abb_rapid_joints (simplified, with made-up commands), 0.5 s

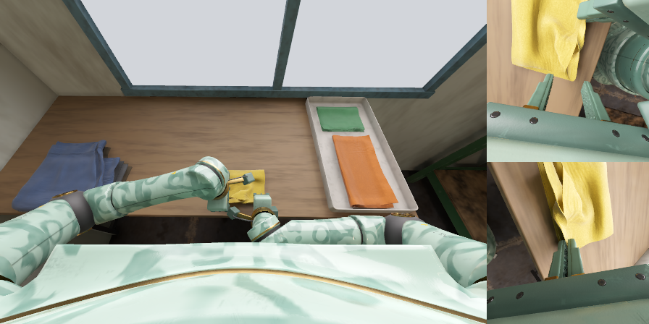R joints 29 24 -91 114 20 -108 36, 306 -51 804, 62 2 -79, 79 0 62, 3. L joints 37 27 -74 120 70 -114 27, 307 55 852, 14 -11 -98, -99 0 -14, 45. Torso joints 388. Base. Head 0 60. Camera 116 0 1408, 50 0 -87, 0 -100 0
T_ROB_R: MoveAbsJ [29.1,24.2,-91.3,114.3,20.3,-108.3,35.9], v10, fine, tool0;
T_ROB_R: g_MoveTo 2.7;
T_ROB_L: MoveAbsJ [36.8,26.9,-74.0,120.1,69.5,-114.2,26.7], v10, fine, tool0;
T_ROB_L: g_MoveTo 45.2;
Set_torso [387.7];
Set_base [0.0,0.0,0.0];
Set_head [0.1,60.0];

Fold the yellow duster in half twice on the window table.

T_ROB_R: MoveAbsJ [29.1,23.9,-91.6,113.4,19.9,-107.5,36.0], v10, fine, tool0;
T_ROB_R: g_MoveTo 4.6;
Set_base [-0.2,0.0,0.0];
